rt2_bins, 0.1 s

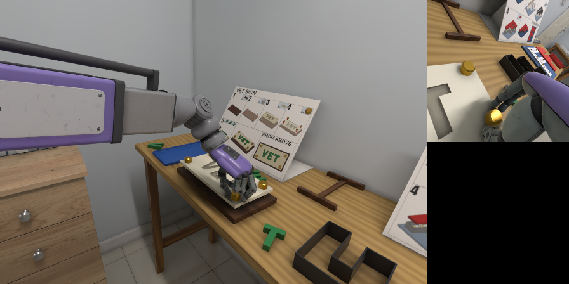R 658 33 66, 0 0 -100, 43 -90 0, 31, tips 15 25 122, 23 71 123, 7 71 123, -9 31 78, -18 32 70. Base. Camera 306 -305 391, 59 73 -36, 78 -62 2

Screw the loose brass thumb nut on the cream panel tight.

0 128 128 128 128 128 169 169 128 128 128 128 128 128 128 128 128 128 128 128 128 128 128 128 128 128
